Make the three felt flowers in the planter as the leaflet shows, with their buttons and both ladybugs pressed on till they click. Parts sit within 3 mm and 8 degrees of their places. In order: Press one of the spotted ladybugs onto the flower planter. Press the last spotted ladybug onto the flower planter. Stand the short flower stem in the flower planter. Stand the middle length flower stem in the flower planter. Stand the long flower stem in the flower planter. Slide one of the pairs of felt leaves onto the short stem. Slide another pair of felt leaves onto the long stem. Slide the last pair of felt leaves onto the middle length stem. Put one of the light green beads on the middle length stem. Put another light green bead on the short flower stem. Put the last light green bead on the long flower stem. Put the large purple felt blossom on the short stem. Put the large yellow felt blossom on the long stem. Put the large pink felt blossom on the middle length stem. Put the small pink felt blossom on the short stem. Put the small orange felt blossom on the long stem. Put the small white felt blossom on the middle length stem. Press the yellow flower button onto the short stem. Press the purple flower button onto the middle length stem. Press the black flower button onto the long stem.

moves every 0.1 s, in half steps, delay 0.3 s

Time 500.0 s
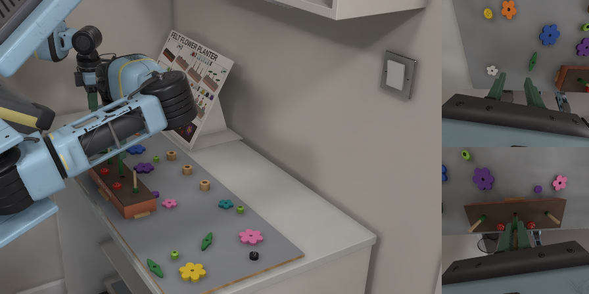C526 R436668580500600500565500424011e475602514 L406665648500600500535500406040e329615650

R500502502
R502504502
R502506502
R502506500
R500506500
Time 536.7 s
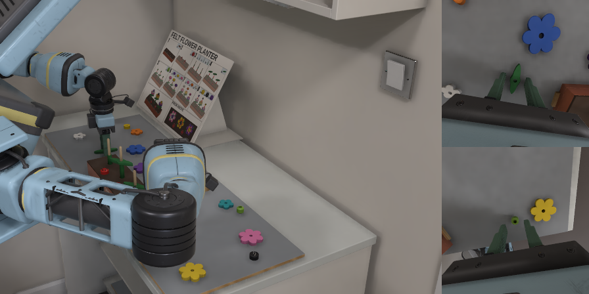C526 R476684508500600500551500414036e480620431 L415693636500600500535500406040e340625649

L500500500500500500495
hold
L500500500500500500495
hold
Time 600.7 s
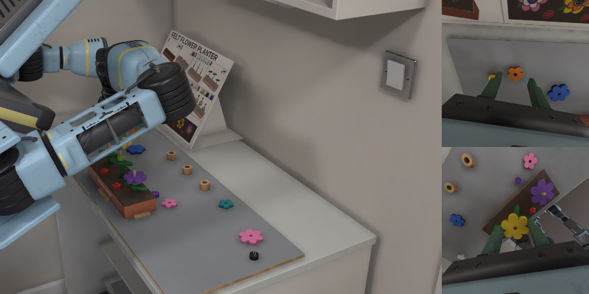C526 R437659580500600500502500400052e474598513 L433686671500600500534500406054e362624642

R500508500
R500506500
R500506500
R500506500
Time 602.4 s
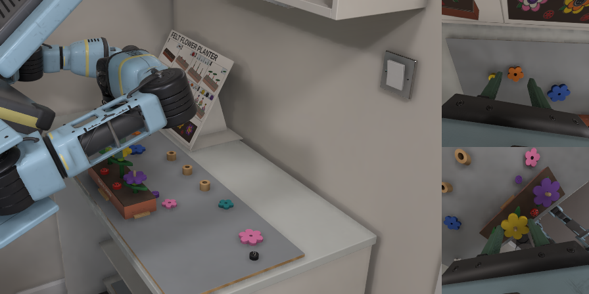C526 R437665580500600500502500400052e475601514 L433686671500600500534500406054e362624642

hold
hold
hold
R500502500500500500516
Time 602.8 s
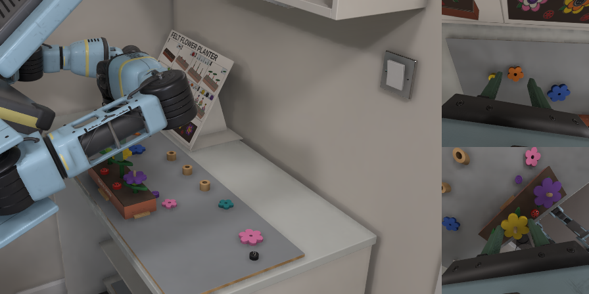C526 R437666580500600500502500400052e475602514 L433686671500600500534500406054e362624642

hold
hold
hold
hold
hold
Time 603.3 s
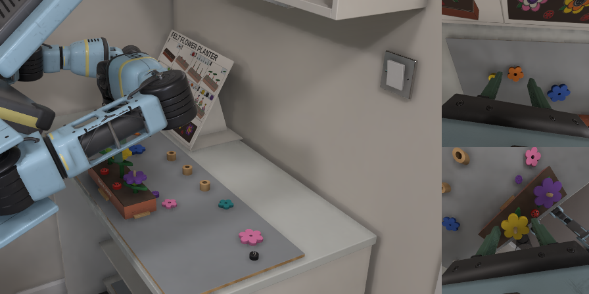C526 R437667580500600500502500400068e475602514 L433686671500600500534500406054e362625642

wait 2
R500484498
R502466498
R507446495e498468486
R518436486500502500500
R544460472500506500500
R571496457500508500500
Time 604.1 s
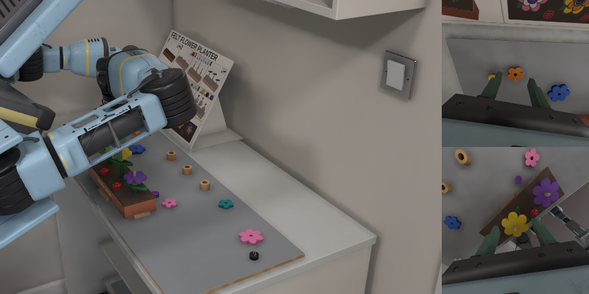C526 R437663580500600500502500400068e475600514 L433686671500600500534500406054e362624642

R583514451500510500500
R584518447500510500500e532512428
R582516445500510500500
R582514445500510500500
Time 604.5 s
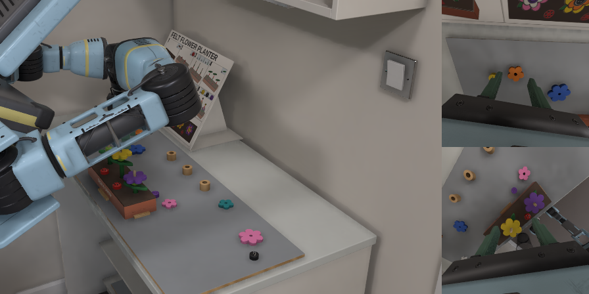C526 R446655575500600500498500400068e479597505 L433686671500600500534500406054e362624642

R582514445498510500500
R580516446498510500500
R580516446500512500500e511512435
R580516444500512500500
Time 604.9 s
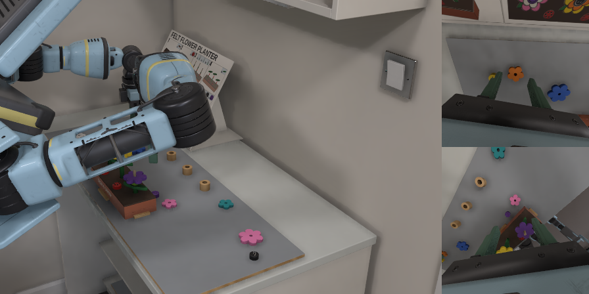C526 R464659563500600501491501400068e485600488 L433686671500600500534500406054e362624642

R582516447500510498500
R584520449498510500500
R584518447500510500500
R584518445500510500500e499512451
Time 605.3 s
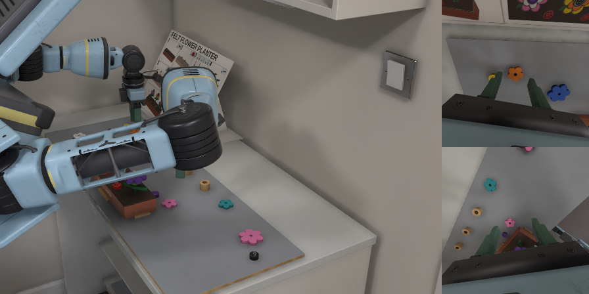C526 R482662551500600500482500402068e488604474 L433685671500600500534500406054e362624641

R584516447500510498500
R582516449500510498500
R578528450500510500500
R569542457498508500500
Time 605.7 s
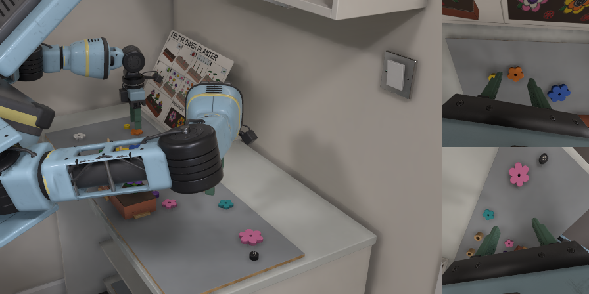C526 R500666539499600500475500403068e489608463 L433686671500600500534500406054e362624642

R547554470498506500500
R522554485
R509546495
R502534498e500506498
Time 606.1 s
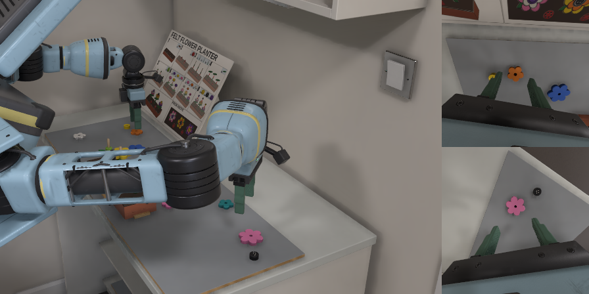C526 R516672529500600500469500405068e489612457 L433686671500600500534500406054e362624642

R500526500
R498518500
R498514500
R500510500
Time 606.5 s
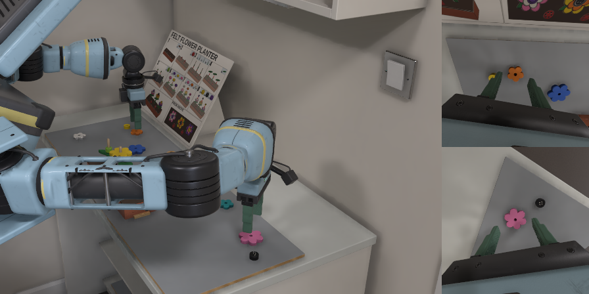C526 R520682527500600500467499405068e489616457 L433686671500600500534500406054e362624642

R500504500
hold
hold
R500506502
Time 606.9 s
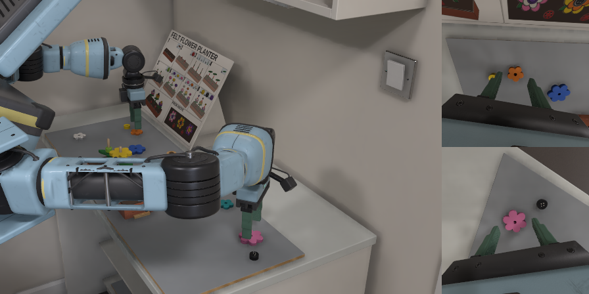C526 R519686527500600500467500405068e489617457 L433686671500600500534500406054e362624642

R500514502
R502520502
R502522500
R500520500
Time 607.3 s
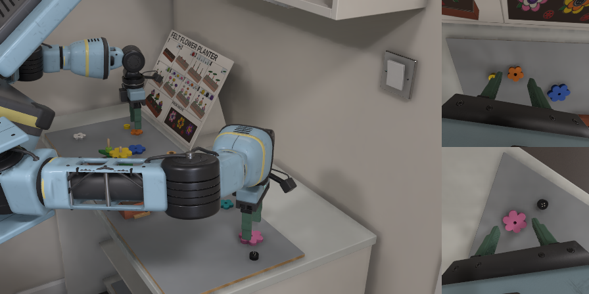C526 R519687527500600500467500405068e489617457 L433686671500600500534500406054e362624642

R500516502
R500512502
R500508500
R500504500
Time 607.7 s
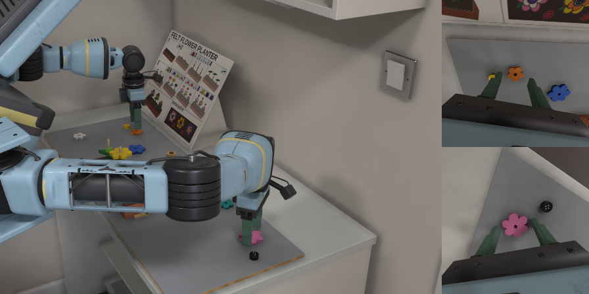C526 R520691527500600500467500405068e489619458 L433686671500600500534500406054e362624642

R500502500
hold
hold
R500500500500500500495
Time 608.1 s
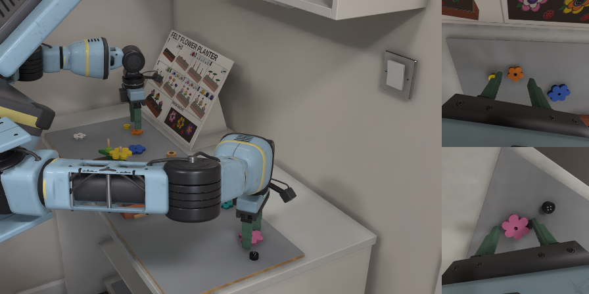C526 R520692527500600500467500405068e489620459 L433686671500600500534500406054e362624642

hold
R500500500500500500495
hold
R500500500500500500495
hold
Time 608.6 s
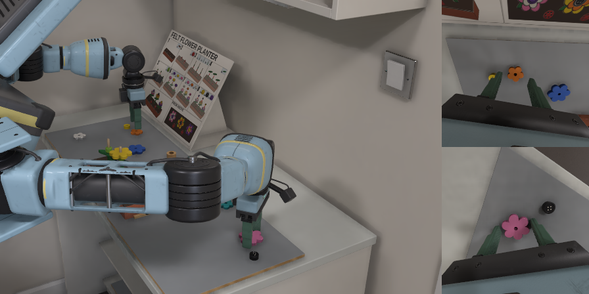C526 R520692527500600500467500405063e489620459 L433686671500600500534500406054e362624642

R500500500500500500495
hold
R500500500500500500495
hold
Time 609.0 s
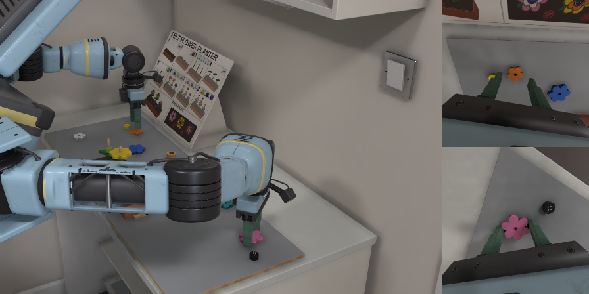C526 R520692527500600500467500405053e489620459 L433686671500600500534500406054e362624642

hold
R500488500
R500474500
R500454500
R500440500
R500420500e495466493 Le500502500
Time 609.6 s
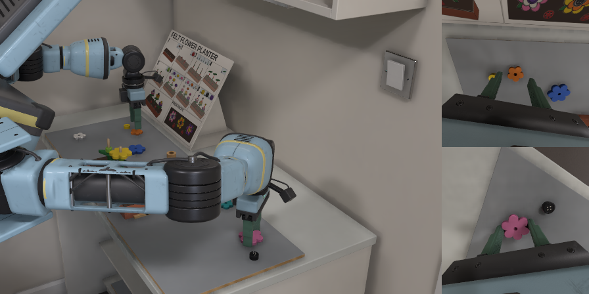C526 R520692527500600500467500405052e489620458 L433686671500600500534500406054e362624642

R498408502
R487402508500500500500
R475408517500498500500
R457422532500496500500
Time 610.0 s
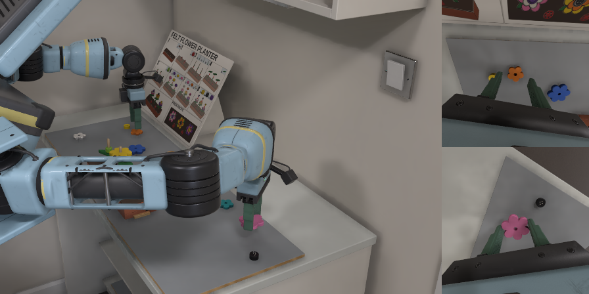C526 R520679527500600500467500405052e489615457 L433686671500600500534500406054e362624642

R441442544500494500500e498466528
R430464557500492500500
R425484562500490500500
R421498560500490502500
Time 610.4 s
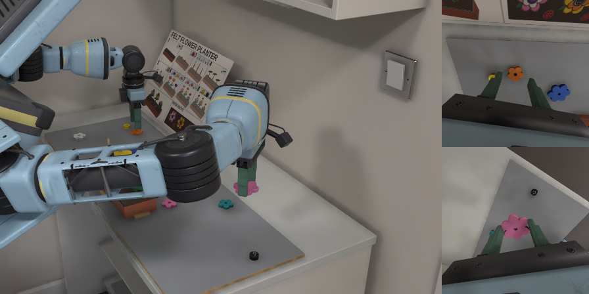C526 R514659531500600500469500405052e488608458 L433686671500600500534500406054e362625642

R421500558500492502500e497486548
R419500559500492500500
R419500561500492500500
R419500561500492500500
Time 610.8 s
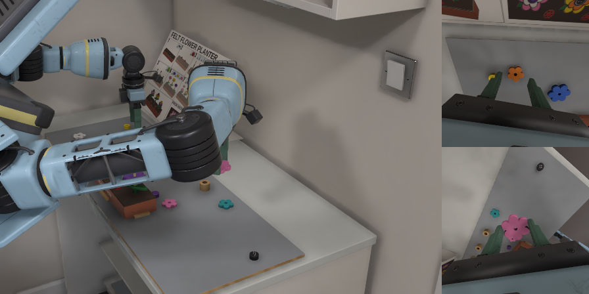C526 R498654544500600500475500403052e488603467 L433686671500600500534500406054e362624641

R421500560500492500500e489486563
R421500560502490500500
R421500562502490502500
R421502562500492502500e478490574
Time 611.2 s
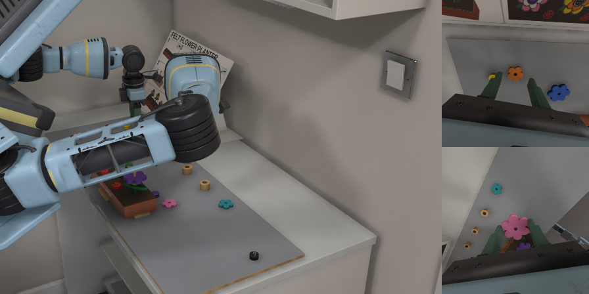C526 R480654557501600499481500402052e487601480 L433685671500600500534500406054e362625642

R421500564500492500500
R421500564500492500500
R419502563500492500500
R421498562502490500500
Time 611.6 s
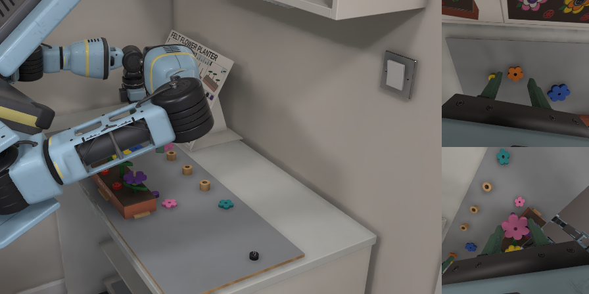C526 R463654570500600500488500401052e483598495 L433686671500600500534500406054e362624641

R421498560502490500500e454492570
R423500560502492500500
R427502559500492500500
R439508548500492500500
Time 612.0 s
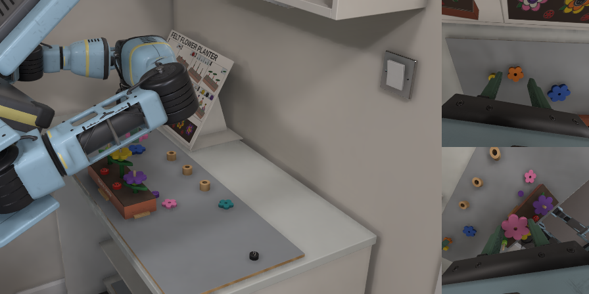C526 R446654584500600499494499400052e475597512 L433686671500600500534500406054e362624641

R451514536
R469522522502498500500
R484526512
R495524505
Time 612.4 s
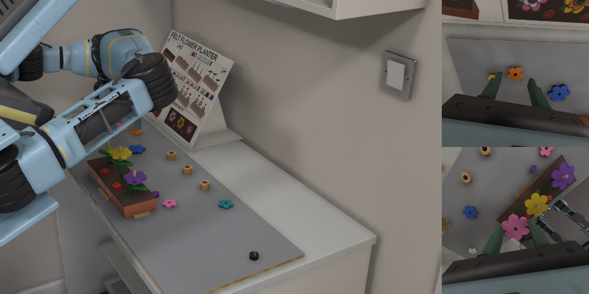C526 R430655596500600499500499400052e464597527 L433686671500600500534500406054e362624641

R498518502
R500514502
R500510500
R500506500
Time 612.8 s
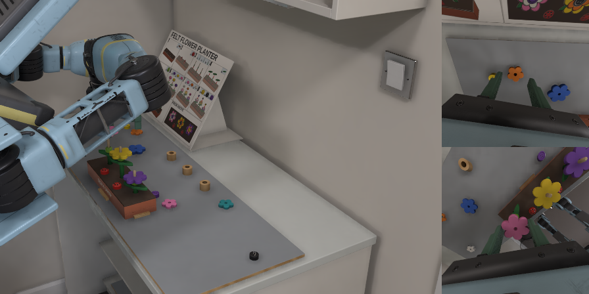C526 R426660599500600500501500400052e461600531 L433686671500600500534500406054e362624641

hold
hold
hold
R500502500
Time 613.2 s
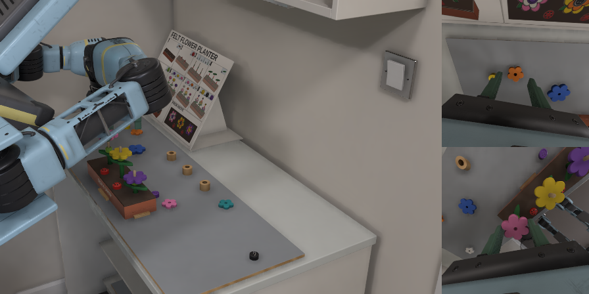C526 R425662599500600500501500400052e461601531 L433686671500600500534500406054e362624641

R502506500
R502506500
R502506500
R500506500
hold
R500504500
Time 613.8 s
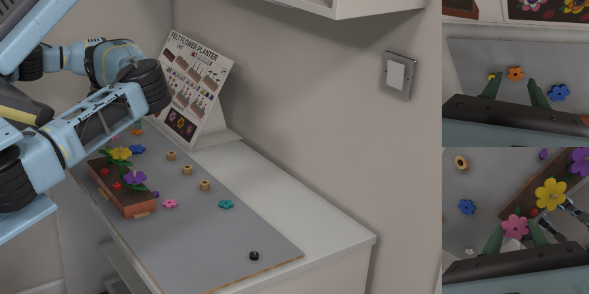C526 R426663599500600500501500400052e461602531 L433686671500600500534500406054e362624641

R500506500
R500506500
R500504500
hold
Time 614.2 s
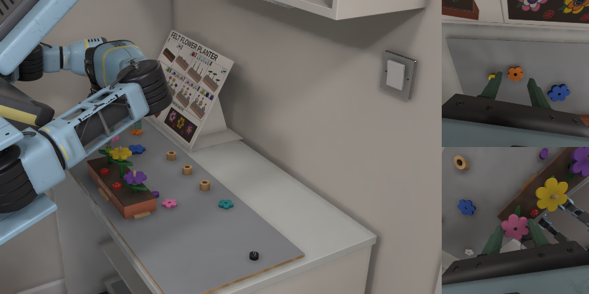C526 R426664599500600500501500400052e461602531 L433686671500600500534500406054e362624641

hold
hold
R500506500
R498512498
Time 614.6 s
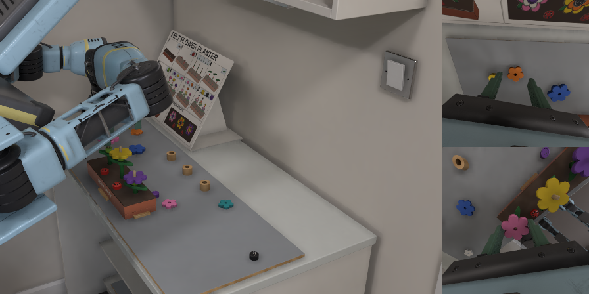C526 R426665599500600500501500400052e461603531 L433686671500600500534500406054e362624641

R498516498
R500516500
R502512500500498500500
R500508500
R500508500
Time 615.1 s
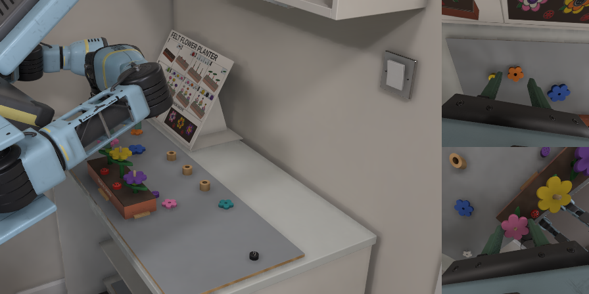C526 R426667599500600500501500400052e462604531 L433686671500600500534500406054e362624641

hold
hold
hold
R500502500
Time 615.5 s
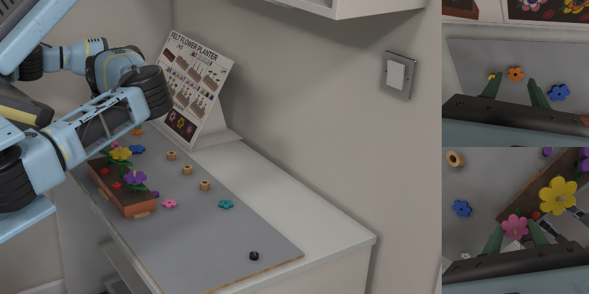C526 R426669599500600500502500400052e462605532 L433686671500600500534500406054e362624641

hold
hold
R500500500500500500515
R500500500500500500513
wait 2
